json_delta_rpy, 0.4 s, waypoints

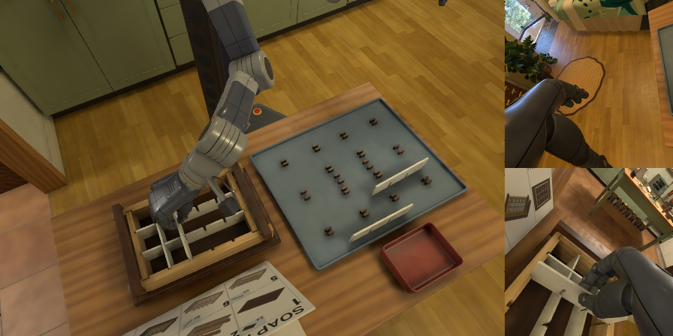R 300 -655 117, -9 -7 -99, -52 -85 10, 0, tips 15 41 124, 23 54 126, 6 54 125, -10 43 56, -22 42 51. L 493 113 266, 0 0 -100, -100 0 0, 96, tips 15 12 123, 21 -106 124, 4 -106 125, -13 -107 122, -28 -104 102. Base. Camera 603 -761 759, -32 40 -86, 83 55 -5

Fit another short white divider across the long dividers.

{"right": {"position": {"x": -3.9, "y": 2.1, "z": -10.2}, "rotation": {"roll": -1.2, "pitch": -2.0, "yaw": 0.0}, "thumb": {"thumb_x": 2.9, "thumb_y": 20.2, "thumb_z": -8.1}, "index": {"index_x": -1.8, "index_y": -10.3, "index_z": -4.2}, "middle": {"middle_x": -0.5, "middle_y": -9.5, "middle_z": -4.6}, "ring": {"ring_x": -0.3, "ring_y": -0.5, "ring_z": 0.3}, "little": {"little_x": 0.4, "little_y": 0.0, "little_z": 0.1}}, "left": {"position": {"x": 0.1, "y": 0.1, "z": -0.1}, "rotation": {"roll": 0.0, "pitch": -0.1, "yaw": 0.0}}, "base": {"forward": -0.2, "left": 0.0, "turn_left": 0.0}}
